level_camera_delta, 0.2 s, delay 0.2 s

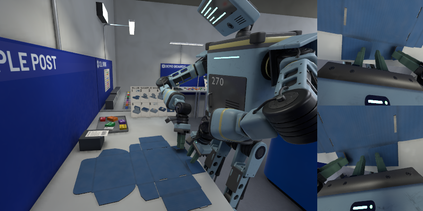R 133 422 762, -6 93 -37, -29 34 89, 30. L 169 422 655, -27 92 28, -28 -35 89, 30. Base. Camera 460, 1 25 97, 100 -3 0

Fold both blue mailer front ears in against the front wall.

R500498501497503508505 L500498499497497508505 B500500500
